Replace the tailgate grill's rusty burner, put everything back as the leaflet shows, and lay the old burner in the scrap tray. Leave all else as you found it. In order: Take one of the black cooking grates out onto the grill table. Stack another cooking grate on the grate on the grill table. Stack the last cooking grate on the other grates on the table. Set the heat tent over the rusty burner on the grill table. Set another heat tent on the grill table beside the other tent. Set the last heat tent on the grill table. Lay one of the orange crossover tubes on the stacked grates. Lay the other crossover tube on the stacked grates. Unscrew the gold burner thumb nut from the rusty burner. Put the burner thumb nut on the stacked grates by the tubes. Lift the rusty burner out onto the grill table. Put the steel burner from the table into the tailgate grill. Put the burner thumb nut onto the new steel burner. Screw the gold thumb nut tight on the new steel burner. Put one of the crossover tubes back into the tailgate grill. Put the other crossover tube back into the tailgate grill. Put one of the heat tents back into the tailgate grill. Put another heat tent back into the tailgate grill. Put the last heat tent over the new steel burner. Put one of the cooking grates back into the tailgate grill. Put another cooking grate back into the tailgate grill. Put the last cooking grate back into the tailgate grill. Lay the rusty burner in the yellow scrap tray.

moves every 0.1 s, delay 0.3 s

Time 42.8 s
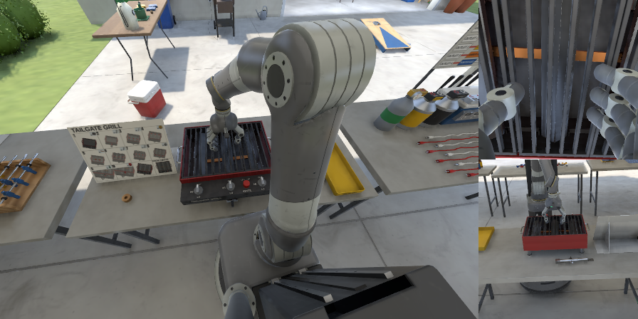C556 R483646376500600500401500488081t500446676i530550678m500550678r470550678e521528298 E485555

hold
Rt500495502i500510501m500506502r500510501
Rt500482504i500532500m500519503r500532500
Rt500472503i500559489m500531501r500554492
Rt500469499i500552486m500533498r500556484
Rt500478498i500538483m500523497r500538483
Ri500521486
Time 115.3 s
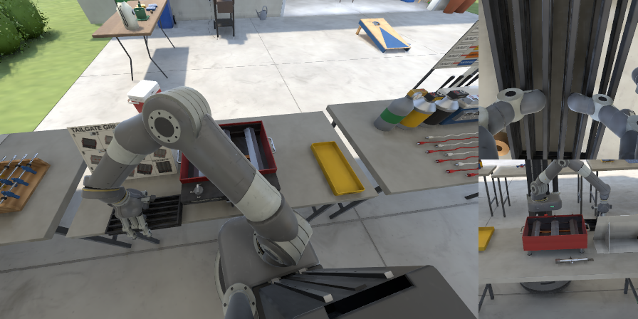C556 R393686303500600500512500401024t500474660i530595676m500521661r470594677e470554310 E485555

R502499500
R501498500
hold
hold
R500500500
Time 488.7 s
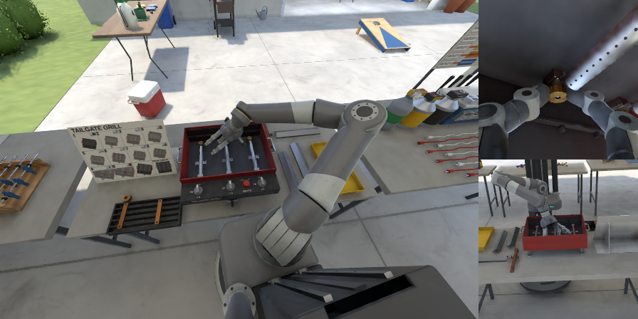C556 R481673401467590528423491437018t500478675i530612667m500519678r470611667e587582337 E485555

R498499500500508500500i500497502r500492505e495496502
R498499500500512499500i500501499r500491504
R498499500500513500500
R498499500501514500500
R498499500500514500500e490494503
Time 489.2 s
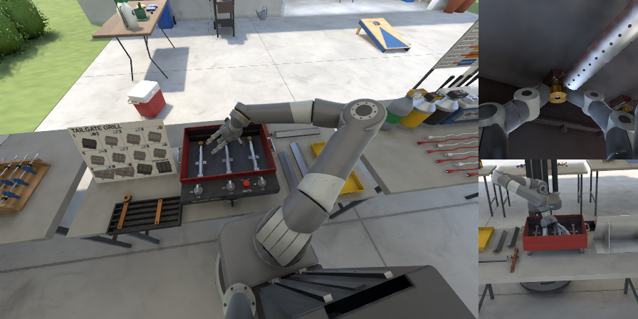C556 R481673401471590531416491446017t500479675i530603674m500519678r470599674e585580337 E485555

R498500501500511500500
hold
hold
hold
R500499500t500518493i500503498m500473488
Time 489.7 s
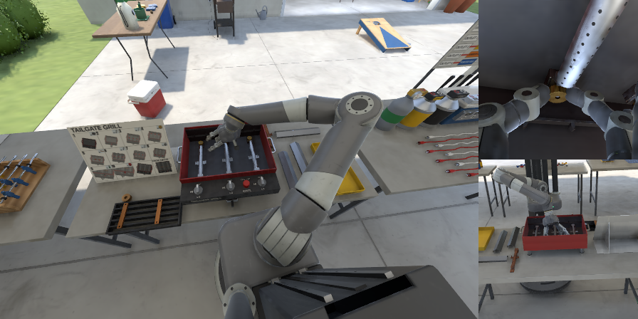C556 R480672401477590536407491463017t500478675i530603673m500518677r470595676e581577339 E485555

Rt500499500i500501500m500499500
Rt500498500m500501500
Rt500498500m500502500
Rt500497500m500503500
Rt500493500i500506496m500508500r500508496
Rt500492500i500513491m500509500r500516492
Rt500495500i500513491m500506500r500522487
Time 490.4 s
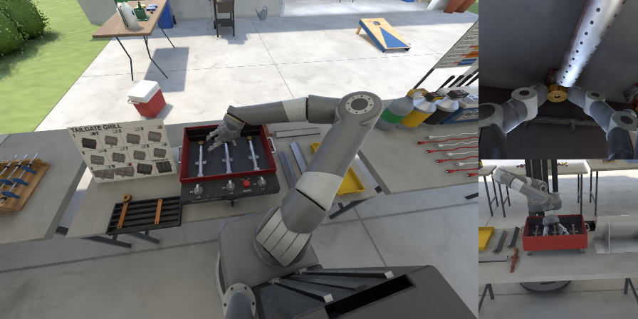C556 R480672401477590537407491463023t500475676i530603673m500521678r470595676e582577338 E485555

Ri500512491m500503500r500519488
Ri500510492r500514490
R500498500t500499500i500508493m500501500r500508493
R501495498
R501493497m500501500r500503497
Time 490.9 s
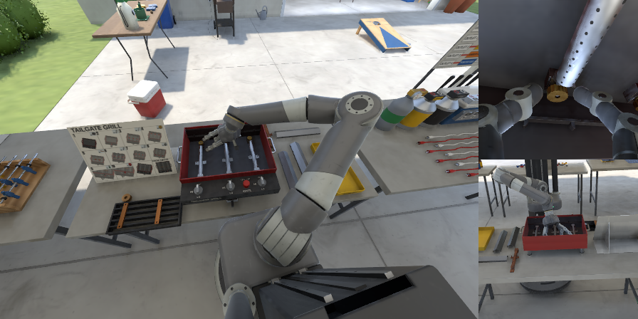C556 R480672401477590537407491463038t500468676i530619662m500529678r470621661e582577338 E485555

R501492497i500504497
R502490497t500498500m500502500r500505496
R503487497i500503497r500505496
R503485497t500498500m500502500
R503484497r500501499
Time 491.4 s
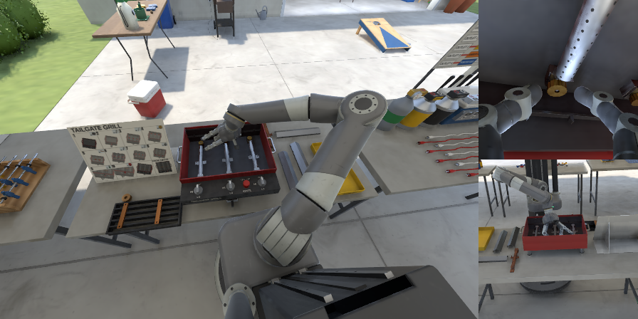C556 R481668400477590537407491463040t500467676i530624658m500530678r470621660e583574336 E485555

R503488498r500501499e504497495
R501494499
Rr500502498
hold
hold
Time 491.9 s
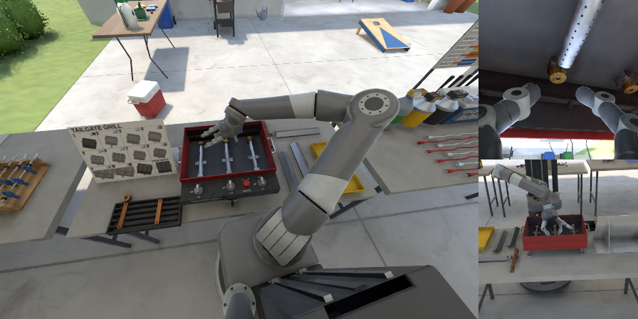C556 R483662399477590537407491463044t500466676i530625657m500532678r470623659e584572333 E485555

hold
Rr500503497
R500501501
hold
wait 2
R495489491497501499500t500496500m500504500
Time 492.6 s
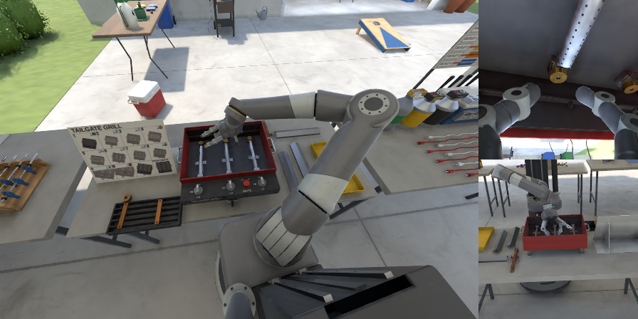C556 R482662399477590537407491463044t500466676i530625657m500532678r470622659e584572333 E485555

R490479483494502497500
R488474481492503496500t500488500m500512500
R488475481492503497500t500496500m500503500e486487500
R486480479493502498500t500490500m500510500
R482484476495502499500t500496500m500503500
R479486475495502499500t500488500m500511500
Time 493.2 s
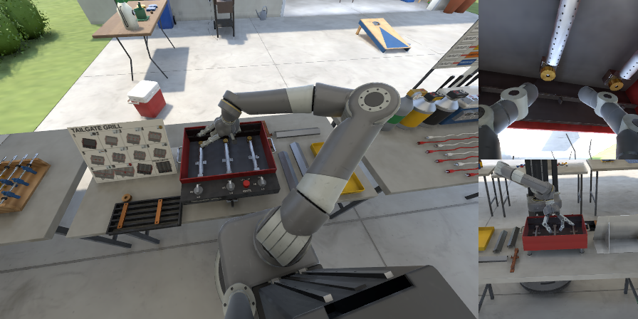C556 R479653392482594529406492467057t500459676i530625657m500539678r470622659e579565332 E485555

R481487475495502499500t500496500m500503500
R481488476495502500500t500490500m500510500e487495504
R481489476495502500500t500496500m500503500
R477493472495502500500t500489500m500511500
R473498468496501500500t500496500m500503500
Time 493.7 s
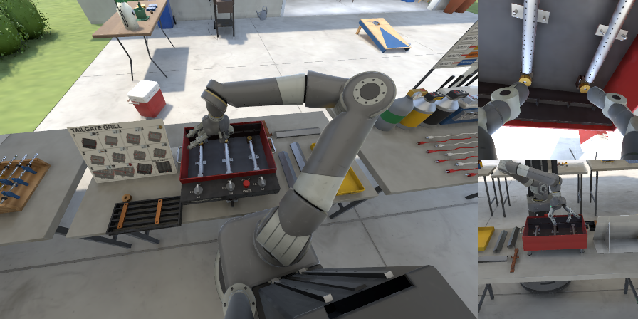C556 R469645379485597521404491472075t500450676i530625657m500548678r470622659e571560333 E485555

R471501467496501500500t500489500m500510500e477498510
R472501468496502500500t500496500m500503500
R471501467496502500500t500489500m500511500
R471501466496501500500t500497500m500503500e474500510
R471500468496501501500t500489500m500511500
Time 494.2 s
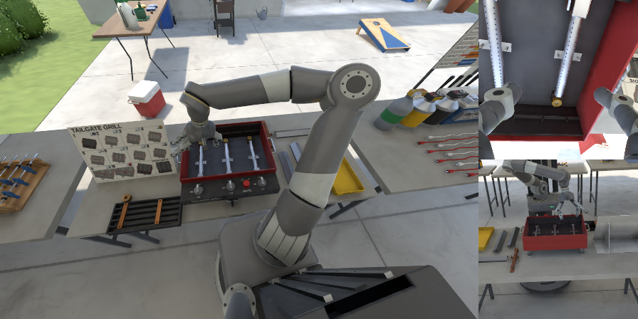C556 R455643362485598514403489476095t500440676i530625657m500558678r470622659e559557337 E485555

R472499470495501501500t500497500m500502500
R472499468495501501500t500489500m500510500
R472500467496502501500t500497499m500502499e472501506
R472506465497502501500t500490499m500510499
R471513464497502501500t500497500m500502500
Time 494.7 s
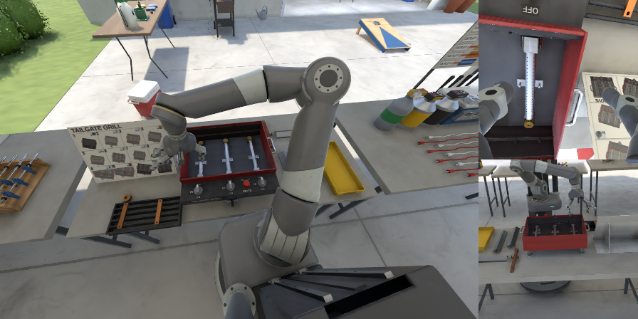C556 R438643344486599507403487480113t500431676i530625657m500567679r470622659e544556341 E485555

R471516464496502501500t500489500m500510500e466509509
R471516465496502502500t500498500m500501500
R471516465497501502500t500491500m500508500
R472516466497501502500t500492502m500512500
R477519472e471512504
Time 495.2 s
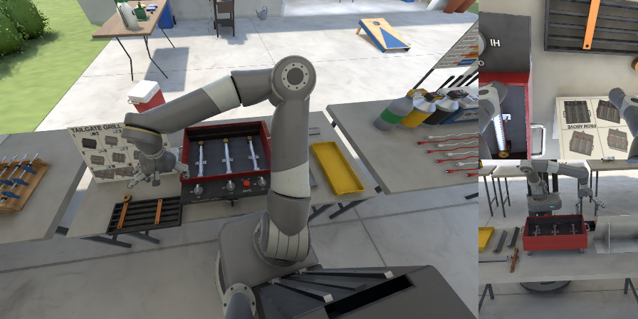C556 R422648324485599501402485486134t500421676i530625657m500578678r470622659e524559344 E485555

R484523480t500493500
R486525484t500495499
R486523485
R491514491
hold
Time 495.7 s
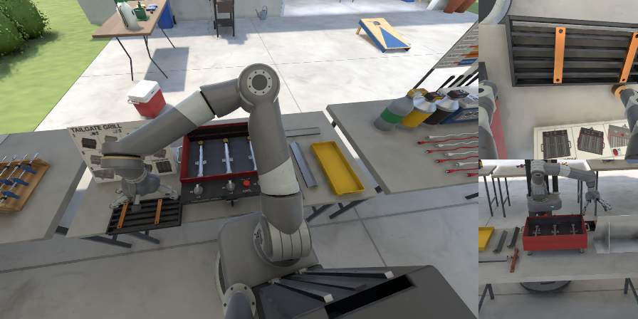C556 R410659309484599498402484488153t500410677i530625657m500590678r470622659e507564345 E485555

hold
hold
hold
R500500500
hold
